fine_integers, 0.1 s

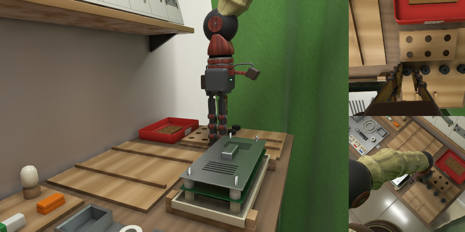R 483 -343 853, -1 1 -100, -62 -79 0, 24. Camera 705 248 1056, -16 -96 -22, -98 18 -3
48294,-34252,85260,-29629,10279,152,2427

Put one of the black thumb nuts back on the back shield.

48334,-34216,87326,-29715,10019,163,1847
